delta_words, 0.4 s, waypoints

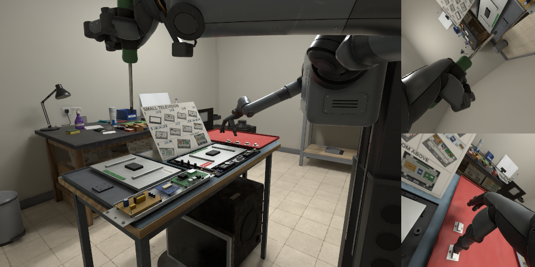R 177 300 1368, -2 100 2, -63 -3 78, 96, tips 17 -12 122, 29 105 123, 6 103 125, -13 40 67. L -193 -84 397, -99 12 -12, 10 -13 -99, 0, tips 23 -36 94, 25 -44 66, 6 -38 66, -13 -38 60. Base. Camera 370, 0 22 98, 100 1 0

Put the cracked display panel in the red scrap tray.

R left 4 near 14 close 13t500510502i498485502m500491500r500500499 L near 1 tipaway 0t500499500i500499498m500501494r500500500 B500500500
